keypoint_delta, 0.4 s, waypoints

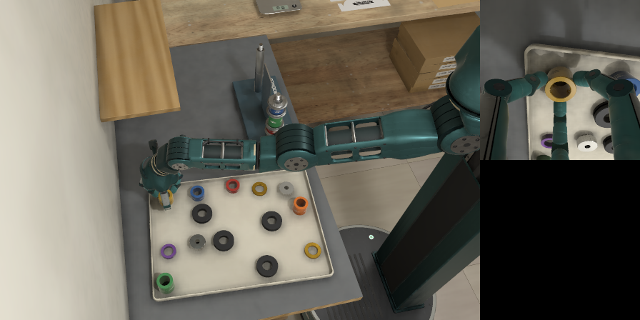R -190 1090 618, 0 100 0, 97 0 -25, 37, tips 0 -27 153, 24 14 153, -22 13 153. Base. Camera 1124, 1 83 56, 100 -2 0

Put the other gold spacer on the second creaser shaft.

R500495500517500496483500504t500508496i489494494m511494494 B500500500
